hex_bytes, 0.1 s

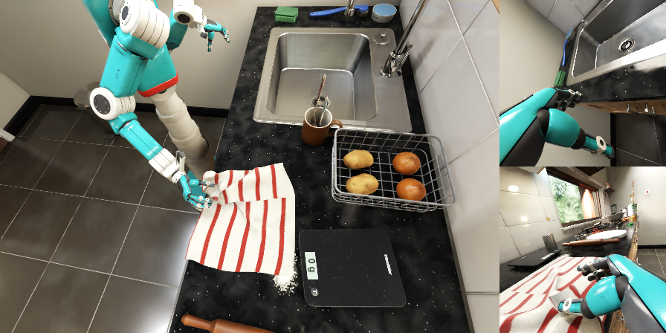R -162 571 228, 93 34 -9, -4 -15 -99, 43, tips 10 3 83, 14 55 85, 2 57 84, -10 57 81, -19 59 72. L -155 496 756, 0 100 0, -82 0 -58, 63, tips 10 8 81, 14 -69 82, 3 -70 83, -8 -70 80, -19 -69 68. Camera 625, -8 88 47, 100 9 0

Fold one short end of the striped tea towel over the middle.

80080080080080080036B8008008008008008008008008008018117FE800800800800800800800800800000800800800800800800800800800800800800800800800
